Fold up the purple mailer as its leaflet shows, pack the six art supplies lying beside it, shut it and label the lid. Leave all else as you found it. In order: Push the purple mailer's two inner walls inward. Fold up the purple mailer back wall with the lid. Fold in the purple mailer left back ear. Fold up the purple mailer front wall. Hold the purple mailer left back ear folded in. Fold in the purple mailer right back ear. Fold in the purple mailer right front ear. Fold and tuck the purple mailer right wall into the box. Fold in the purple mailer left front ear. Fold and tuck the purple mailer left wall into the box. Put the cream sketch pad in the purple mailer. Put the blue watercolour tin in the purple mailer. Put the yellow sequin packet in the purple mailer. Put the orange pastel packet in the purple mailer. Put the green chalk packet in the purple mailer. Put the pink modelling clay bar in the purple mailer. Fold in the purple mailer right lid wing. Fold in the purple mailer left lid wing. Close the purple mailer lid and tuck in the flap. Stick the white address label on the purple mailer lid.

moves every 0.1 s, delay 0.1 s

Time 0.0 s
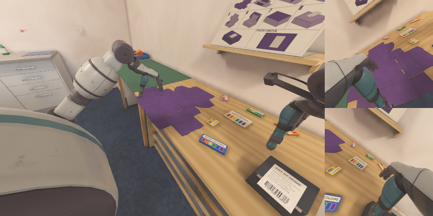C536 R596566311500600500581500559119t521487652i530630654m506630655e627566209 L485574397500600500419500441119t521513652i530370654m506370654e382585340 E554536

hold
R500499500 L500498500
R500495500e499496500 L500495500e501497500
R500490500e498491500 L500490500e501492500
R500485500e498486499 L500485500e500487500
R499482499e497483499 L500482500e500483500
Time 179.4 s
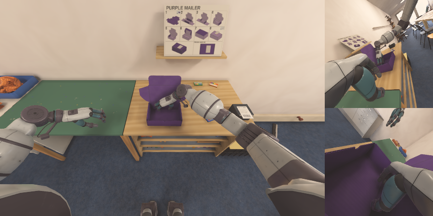C550 R506674398492597525401496487068t522517654i530603655m506607654e604614303 L407638340533593518418538456035t522470653i530414654m506414654e347600213 E500550

R500502522500499499500t499493500i500504500m500502500
R499498509
R500494491t500496500i500502500
R500495484 L500501499
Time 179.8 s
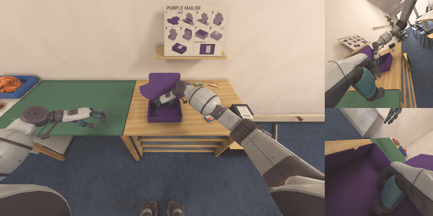C550 R506673404493597525401496486079t521510654i530608655m506609654e599612308 L408638340533593518418538456035t522470653i530414654m506414654e347600213 E500550

R501498490t500496499i500502500m500502500
Ri500502500
Rm500501500
Rt500499500
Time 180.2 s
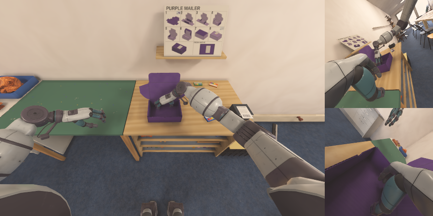C550 R506672401493597525401497486084t521506653i530610655m506611654e602613306 L407638340533593518418538456035t522470653i530414654m506414654e347600213 E500550

hold
hold
L501500498
hold
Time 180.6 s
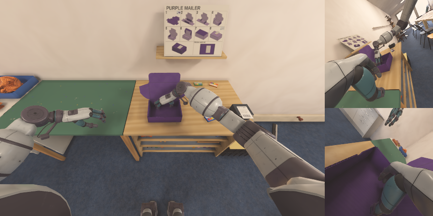C550 R506672401493597525401497486085t521505653i530610655m506611654e601613306 L407638340533593518418538456035t522470653i530414654m506414654e347600213 E500550

hold
hold
R502481491e514493499
R505462481
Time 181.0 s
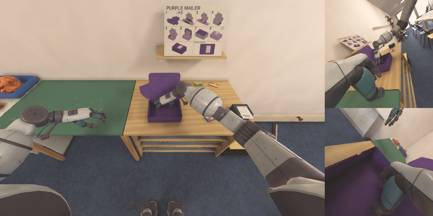C550 R506672401493597525401497486085t521505653i530610655m506611654e602613306 L408638340533593518418538456035t522470653i530414654m506414654e347600213 E500550

R508449476
R511454475499501501500
R517463481497505501500
R525474487496510502500
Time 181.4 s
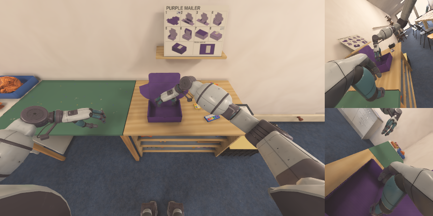C550 R509653392493596525401496487085t521505653i530610655m506611654e612608304 L408638340534592518419538456035t522470653i530414654m506414654e347600213 E500550

R530486491494515503500
R534493493494518503500
R537496495494518503500
R538498496494518503500
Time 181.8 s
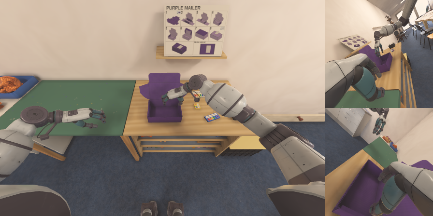C550 R523647388495598519401492512085t521505653i530610655m506611654e626605294 L408638340534592518419538456035t522470653i530414654m506414654e347600212 E500550

R538499497494519503500
R538500497494519503500e526492477
R539500497494518503500
R540500497495518503500
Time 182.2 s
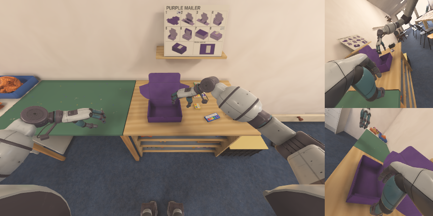C550 R539647386494599512408490538085t521505653i530610655m506611654e636602285 L408638340534592518419538456035t522470653i530414654m506414654e347600212 E500550

R539500497495519502500
R538501496495519502500t500498500i500502500m500502500
R537502496495519502500t500495500i500505500m500505500
R536505495496519501500t500492500i500509500m500508500
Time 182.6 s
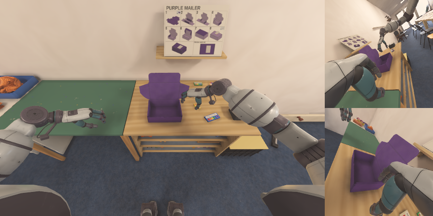C550 R552647385494600507419491558087t521504653i530611655m506612654e643600278 L408638340534592518419538456035t522470653i530414654m506414654e347600212 E500550

R535507496497519499500t500492500m500508500
R533509495497519498500
R532510496498519498500
R532511496498519498500
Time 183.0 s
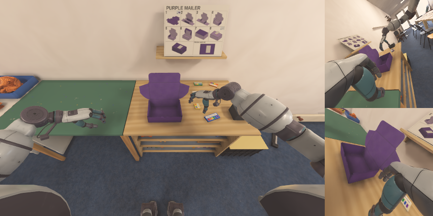C550 R566650383496600504438494578104t521496653i530619655m506620654e649597269 L408638340534593518419538456035t522470653i530414654m506414654e347600212 E500550

R532512496498519498500
R533512495498519498500
R532512495498519498500
R530511495498518498500
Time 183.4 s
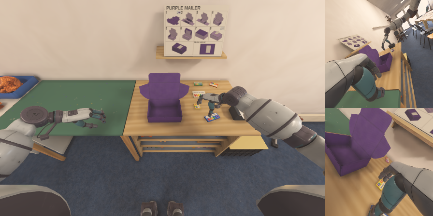C550 R580654381498600501461498592104t521495653i530620655m506620654e653596261 L408638340534593518419538456035t522470653i530414654m506414654e347600212 E500550

R520508497498512498500
hold
R500500500
hold
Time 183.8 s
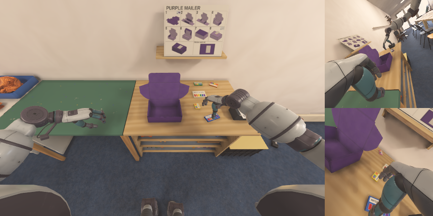C550 R586657380500600500474500597104t521495653i530620655m506620654e654596258 L408638340533593518418538456035t522470653i530414654m506414654e347600212 E500550

hold
B503498500
B513493500
B527486500
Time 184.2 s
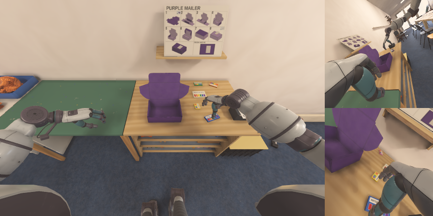C550 R586656380500600500474500597104t521495653i530620655m506620654e654596258 L408638340534592518419538456035t522470653i530414654m506414654e347600213 E500550

B540480500
B550475500
B556472500
B556471500
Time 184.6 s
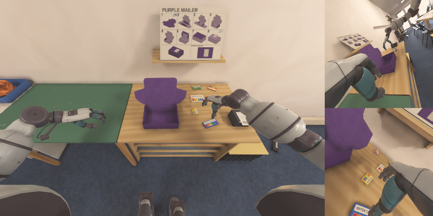C550 R586657380500600500474500597104t521495653i530620655m506620654e653596255 L408638340534592518419538456035t522470653i530414654m506414654e346600209 E500550

B550474500
B541479500
B528486500
B514493500
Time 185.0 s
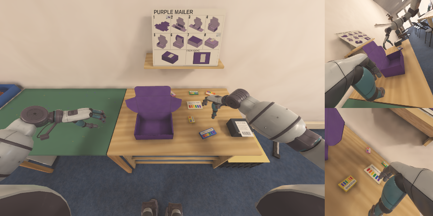C551 R586657379500600499474501596104t521495653i530620655m506620654e653596255 L407638339533593517418537456035t522470653i530414654m506414654e345600210 E500550

hold
hold
hold
hold
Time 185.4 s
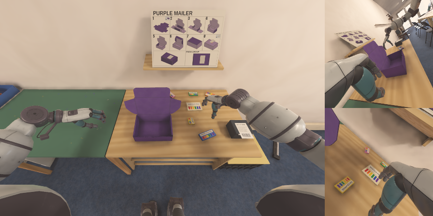C550 R586656380500600500474500596104t521495653i530620655m506620654e655596259 L408638340534593518418538456035t522470653i530414654m506414654e347600213 E500550

hold
hold
hold
hold
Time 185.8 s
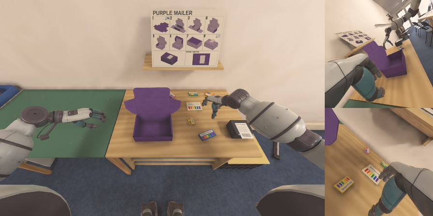C550 R586657380500600499474501596104t521495653i530620655m506620654e654596257 L408638339533593518418538456035t522470653i530414654m506414654e347600212 E500550

hold
hold
R492506516500503500500
R483512531500506500500
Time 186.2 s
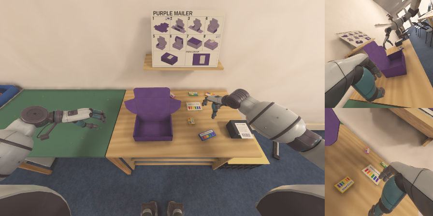C550 R586657380500600500474501597104t521495653i530620655m506620654e654596258 L408638340533593518418538456035t522470653i530414654m506414654e347600212 E500550

R478516539500508500500
R479515539501509499500
R479514538501509499500
R478515537501509499500
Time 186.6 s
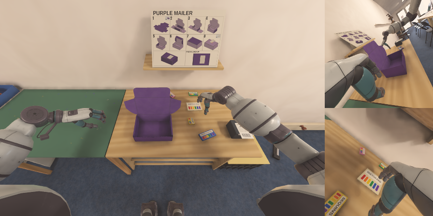C550 R578662395500600499485501599104t521495653i530620655m506620654e643606268 L408638340533593518418538456035t522470653i530414654m506414654e347600212 E500550

R479514537501508500500
R481514535501508500500
R488508524
R495504510501502499500
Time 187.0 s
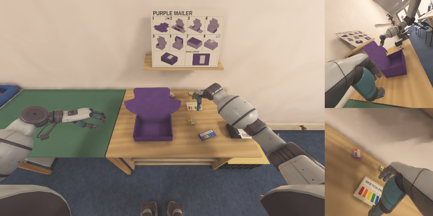C550 R570668409499600499496501600104t521495653i530620655m506620654e629614280 L408638340533593518418538456035t522470653i530414654m506414654e347600212 E500550

hold
hold
hold
R498515499
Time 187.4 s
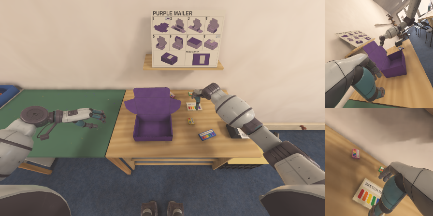C550 R570668410500600500497500600104t521495653i530620655m506620654e626615283 L408638340533593518418538456035t522470653i530414654m506414654e347600213 E500550

R497528498501501500500
R497532497
R500520499e498504497
R501509499
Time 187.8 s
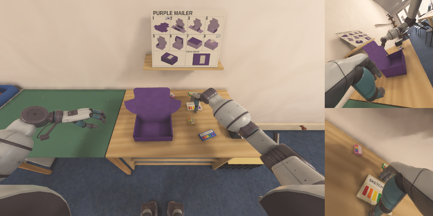C550 R569677410500600501497499600104t521495653i530620655m506620654e624618281 L408638340534593518418538456035t522470653i530414654m506414654e347600212 E500550

R501507498
R501507499t500502500i500499500m500497501
Rt500505500i500496500m500493501
Rt500509500i500493500m500490501
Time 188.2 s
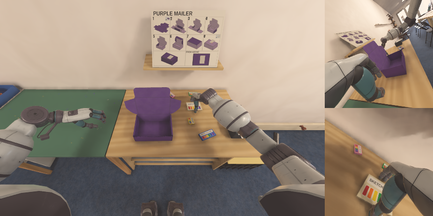C550 R569678410500600501497499600103t521496653i530619655m506620654e624618281 L408638340534593518418538456035t522470653i530414654m506414654e347600213 E500550

Rt500513500i500490499m500487500
Rt500515501i500489500
Rt500508501i500496500m500488501
R501506500499500500500t500508501m500495501
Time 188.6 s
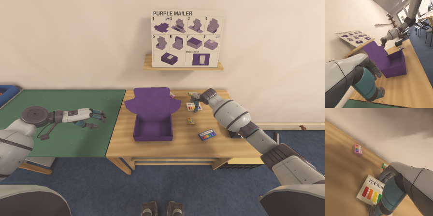C550 R569677410500600501497499600088t521501653i530609654m506611654e624618281 L408638340534593518418538456035t522470653i530414654m506414654e347600213 E500550

R501503500t500503500m500495500
R501498500t500506501i500497500m500499500
R501493500t501513501i500491500m500496500
R500487500t501521501i500487500m500494500
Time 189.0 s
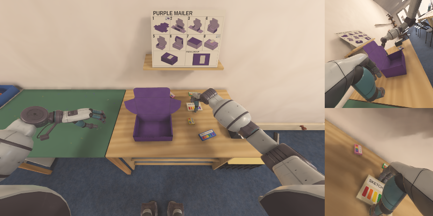C550 R569677409500600501497499600086t521502653i530609655m506609654e625618281 L408638339533593518418538456035t522470653i530414654m506414654e347600212 E500550

R499480501t501521500i500486500m500493500
R499479501
R500485501
hold
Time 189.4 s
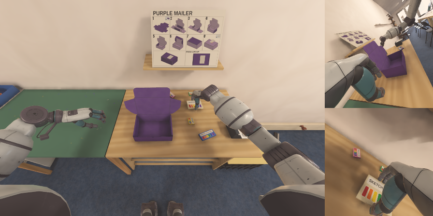C550 R569670410500600501497499600084t521504654i530608655m506609655e626616282 L408638340533593518418538456035t522470653i530414654m506414654e347600213 E500550

Rm500493499
hold
hold
R500489481
R501479462
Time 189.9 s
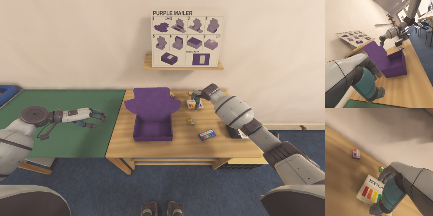C550 R569669410500600500497500600084t522504654i530608655m506609655e626615282 L408638340533593518418538456035t522470653i530414654m506414654e347600212 E500550

R502472449
R500474448t501520499i500487499m500493499
R493477449t499493500i500506500m500500501
R500501503500500500500t499489500i500510500m500503501
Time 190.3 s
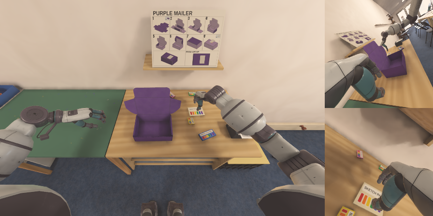C550 R569658391500600502497498600054t522524653i530594654m506602654e638612268 L408638340534592518419538456035t522470653i530414654m506414654e347600213 E500550

hold
Ri500504500m500502500
R500501501t500498500
hold
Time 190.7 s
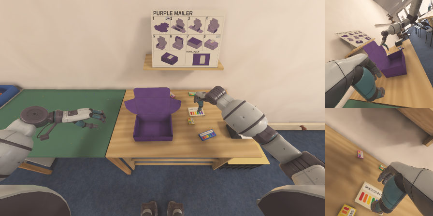C550 R570660393500600501497499600072t521512653i530604655m506605655e636613270 L408638339533593518418538456035t522470653i530414654m506414654e347600212 E500550

hold
R501509501t500497500i500503500m500503500
R504523504500499500500t500493500i500507500m500507500
R505534505500498500500t500490500i500510500m500510500
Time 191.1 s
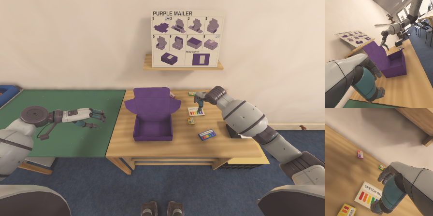C550 R570662394500600502497498600075t521510653i530606655m506606655e635614271 L408638340533593518418538456035t522470653i530414654m506414654e347600213 E500550

R506535504500498500500t500489500i500511500m500511500
R504529502500498500500t500490500i500509500m500509500
R502521500t500494500
R500514500
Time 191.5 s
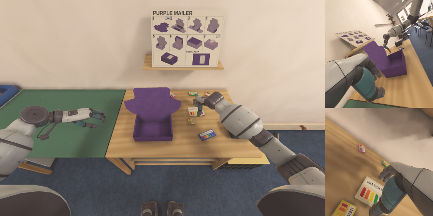C550 R572673395500600501495499600099t521499653i530618655m506618655e633616269 L408638340533593518418538456035t522470653i530414654m506414654e347600212 E500550

R500513500e499501498
R500509500
hold
R500505499m500501500
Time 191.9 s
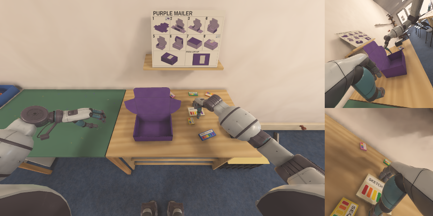C550 R572678396500600502494498600104t521495653i530620655m506619654e633617270 L408638340533593518418538456035t522470653i530414654m506414654e347600213 E500550

Rt500502500i500498500m500497500
Rt500505500i500494500m500494500
Rt500509500i500491500m500490500
Rt500512500i500490500m500487500
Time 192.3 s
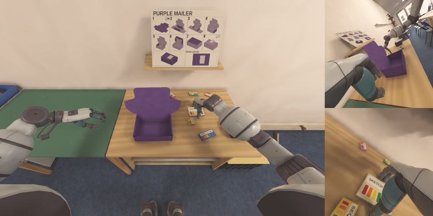C550 R572678396500600502494498600102t521495653i530616655m506619654e633617270 L408638340534593518418538456035t522470653i530414654m506414654e347600213 E500550

Rt500514501i500490500m500487501
Rt501514501i500495500m500495501
Rt501502501i500501500m500495501
Rt501507501i500498500m500499500
Rt501514501i500493500m500497500
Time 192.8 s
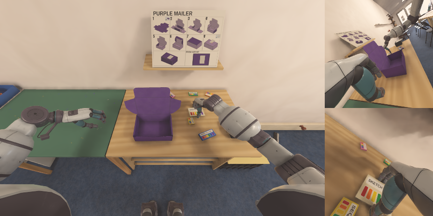C550 R572677396500600501494499600087t521501653i530609655m506608654e633617270 L408638340534593518418538456035t522470653i530414654m506414654e347600213 E500550

Rt501521501i500489500m500495500
hold
R500504500t501520500
Rt501519500
R500504500i500490500m500494499
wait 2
R501498500t501517500m500495500
R501493500t501516500i500491500
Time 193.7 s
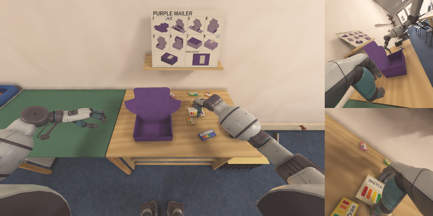C550 R572677395500600501494499600084t521503653i530607655m506608654e633617270 L408638340533593518418538456035t522470653i530414654m506414654e347600213 E500550

R500488500t501514501i500492500
R500485499t501513501m500495500
R500483496
R500480492t501513500i500493500m500496499
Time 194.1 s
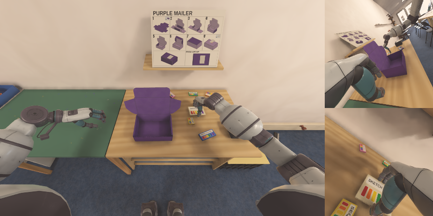C550 R572673395500600502494498600085t521503653i530607655m506608655e634616269 L408638340533593518418538456035t522470653i530414654m506414654e347600213 E500550

R500480482t501512500
R501482471
R502480459m500496500
R500476452499500500500t500512501
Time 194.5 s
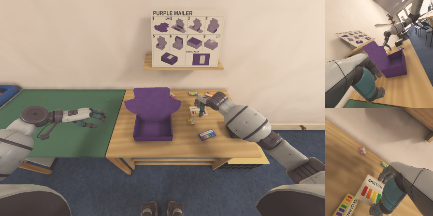C550 R572665386500600502494498600085t521503653i530608655m506608654e639613265 L408638340534593518419538456035t522470653i530414654m506414654e347600212 E500550

R494475449498500500500e524483475
R485478450e518486481
R472481457498501500500
R461484463
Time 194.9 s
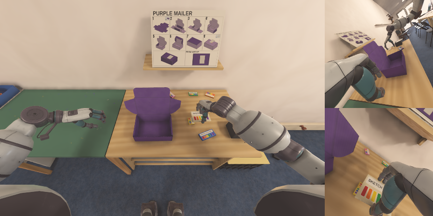C550 R568655367500600501495499600085t521503653i530608655m506608654e647607255 L408638340534592518419538456035t522470653i530414654m506414654e347600213 E500550

R452487469
R449490473499501500500
R446492475 L500500500
R445493478499501500500e465529519
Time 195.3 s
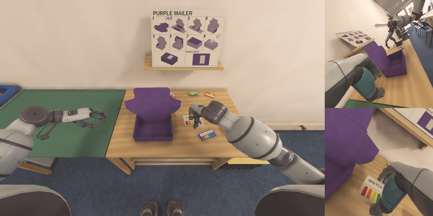C550 R550650354500600501496499600085t521503653i530608655m506608654e642614256 L408638340533593518418538456035t522470653i530414654m506414654e347600212 E500550

R443496483e460529523
R442499489e454530525
R440502493500500500500e449530525
R440502497e448526525
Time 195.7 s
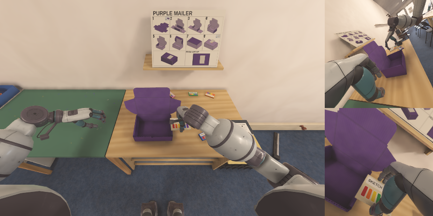C550 R527649348500600500497500600084t521503653i530608655m506608654e627625264 L408638340533593518418538456035t522470653i530414654m506414654e347600213 E500550

R441505499e447523523
R445509500501500500500e450520518
R455524499e461518506
R467538500e475514496
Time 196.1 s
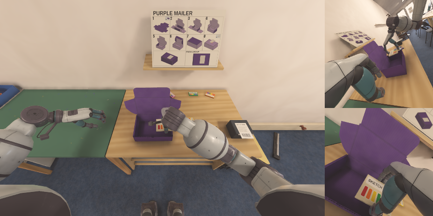C550 R505651347500600501498499600084t521503654i530608655m506608654e606635272 L408638340533593518418538456035t522470653i530414654m506414654e347600212 E500550

R482549500e489511487
R493551500e499508483
R500544499t500507499i500496500m500496500e503506483
R502531500t500506499e504503488
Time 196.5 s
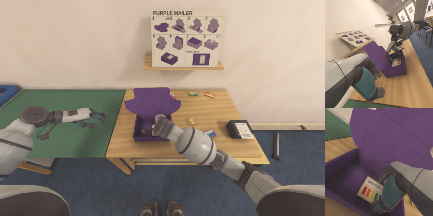C550 R497670347501600501497499600068t521514654i530601655m506605654e599640269 L408638339533593518418538456035t522470653i530414654m506414654e347600212 E500550

R502517500t500499500i500502500m500501500e503501493
Rt500487500i500513500m500510500
Rt500480500i500518500m500516500
Rt500483499i500519500m500515500
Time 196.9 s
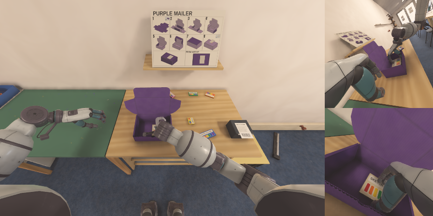C550 R497675348499600503497497600073t521511654i530601655m506607654e600641267 L408638340533593518418538456035t522470653i530414654m506414654e347600213 E500550

Rt500488499i500517499m500511500
Rt500490499i500507500m500510501
Rt500490499i500501500m500511501
Rt501490498i500497500m500510501
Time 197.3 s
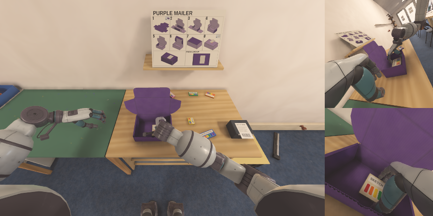C550 R497675348500600503498497600095t521503654i530621654m506615653e600641266 L408638340533593518418538456035t522470653i530414654m506414654e347600212 E500550

Rt501491498i500497500m500505500
Rt500498499m500497500
Rt500501500m500495500
Rm500495500
